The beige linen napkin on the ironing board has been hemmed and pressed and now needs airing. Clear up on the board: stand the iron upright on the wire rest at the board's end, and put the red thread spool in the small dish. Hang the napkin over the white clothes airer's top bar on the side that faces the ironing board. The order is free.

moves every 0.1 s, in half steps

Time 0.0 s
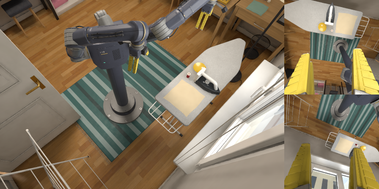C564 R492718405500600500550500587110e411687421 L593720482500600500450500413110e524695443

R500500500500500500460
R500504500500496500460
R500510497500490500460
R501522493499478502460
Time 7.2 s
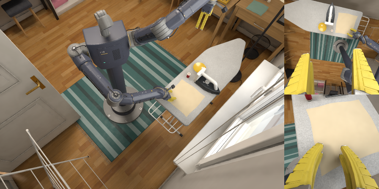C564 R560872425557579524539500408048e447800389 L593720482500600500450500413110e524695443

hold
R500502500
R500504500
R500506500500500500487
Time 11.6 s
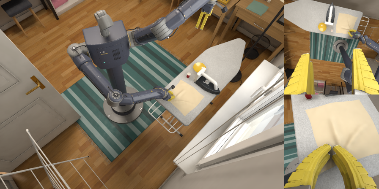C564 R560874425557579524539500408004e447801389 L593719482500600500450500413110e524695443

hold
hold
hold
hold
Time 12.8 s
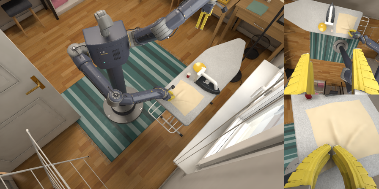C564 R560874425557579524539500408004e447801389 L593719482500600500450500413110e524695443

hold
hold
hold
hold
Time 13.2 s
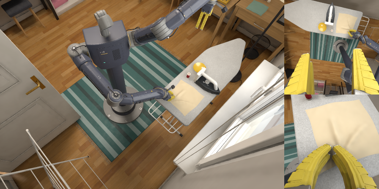C564 R560874425557579524539500408004e447801389 L593719482500600500450500413110e524695443

hold
hold
hold
hold
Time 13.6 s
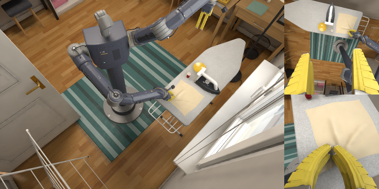C564 R560874425557579524539500408004e447801389 L593719482500600500450500413110e524695443

hold
hold
hold
hold
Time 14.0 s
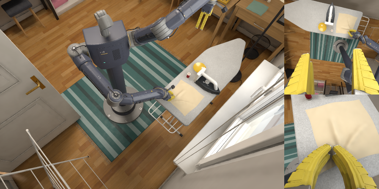C564 R560874425557579524539500408004e447801389 L593719482500600500450500413110e524695443

hold
hold
hold
hold
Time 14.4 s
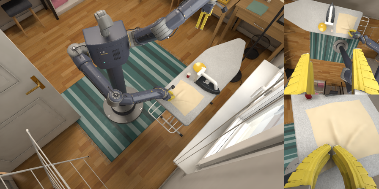C564 R560874425557579524539500408004e447801389 L593719482500600500450500413110e524695443

R500504500
hold
hold
R500502500
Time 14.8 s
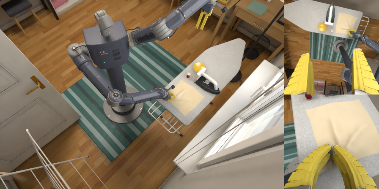C564 R560874425557579524539500408004e447801389 L593719482500600500450500413110e524695443

hold
hold
R500500500
hold
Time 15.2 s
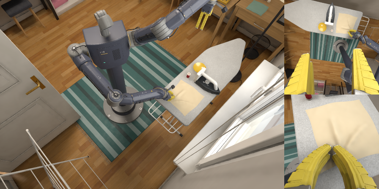C564 R560873425557579524539500408004e447801389 L593720482500600500450500413110e524695443

hold
hold
hold
hold
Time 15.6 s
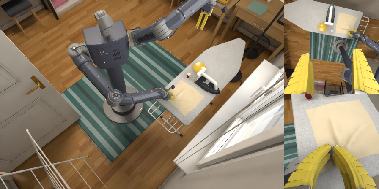C564 R560873425557579524539500408004e447801389 L593720482500600500450500413110e524695443

hold
hold
R500496500
R500490500
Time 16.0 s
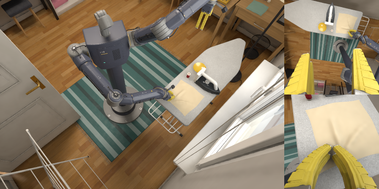C564 R560873425557579524539500408004e447801389 L593720482500600500450500413110e524695443

R501478498500500500495
R498466499
R499508502
hold
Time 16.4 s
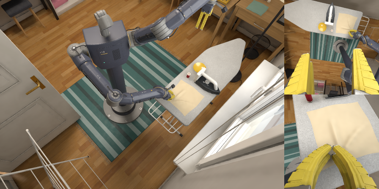C564 R560872425556579524539500408000e447799388 L593719482500600500450500413110e524695443

hold
hold
hold
R501498498500500500540
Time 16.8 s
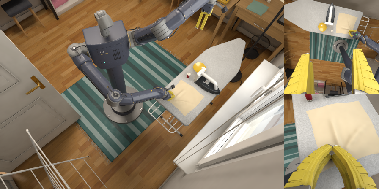C564 R560872425557579524539500408000e447800388 L593720482500600500450500413110e524695443

R503496497500500500540
R504494495500500500540
R505492494500498500540
R506490490501496498540
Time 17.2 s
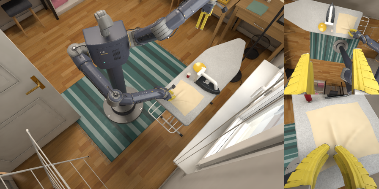C564 R561871424556579525540500408020e447800388 L593720482500600500450500413110e524695443

R508492488501492498540
R508496488501486498540
R510498488501482496528
R510500488502482494500
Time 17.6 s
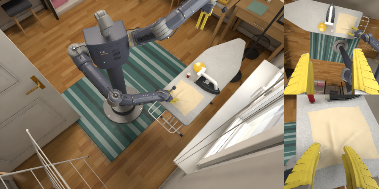C564 R563870421555577531549500413069e447802389 L593720482500600500450500413110e524695443

R509502487501482496500
R509504489503484497500
R508504491501488498500
R504506495500492497500
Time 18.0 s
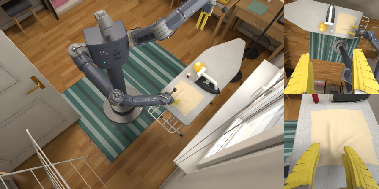C564 R564870419553576538558500419069e449806392 L593720482500600500450500413110e524695443

R501508498
R501506498500498500500
R501504498
R500502500
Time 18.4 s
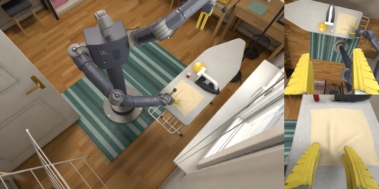C564 R565872419553576539560500420069e449808393 L593720482500600500450500413110e524695443

hold
hold
hold
hold
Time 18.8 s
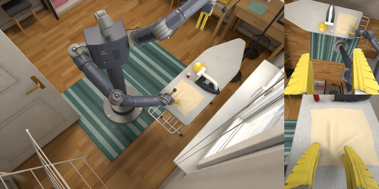C564 R564872419553576539560500420069e449808393 L593720482500600500450500413110e524695443

R500504500
R500506500500500500488
hold
hold
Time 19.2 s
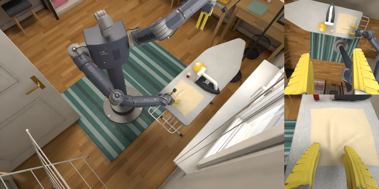C564 R564872419553576539560500420068e449808393 L593720482500600500450500413110e524695443

hold
hold
R500502500
R500504500500500500488
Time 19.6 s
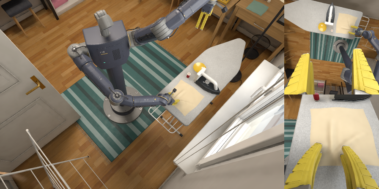C564 R564873419553576539560500420056e449808393 L593720482500600500450500413110e524695443

R500504500
hold
R500502500
R500504500500500500488
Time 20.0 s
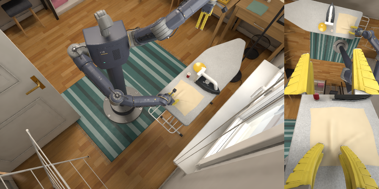C564 R564873419553576539560500420045e449809393 L593720482500600500450500413110e524695443

R500504500
R500506500
R500508500
hold
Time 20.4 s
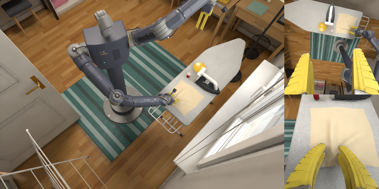C564 R565873419553575539560500420037e449809393 L593719482500600500450500413110e524695443

hold
R500508500500500500490
R500508500500500500490
R500508500500500500490
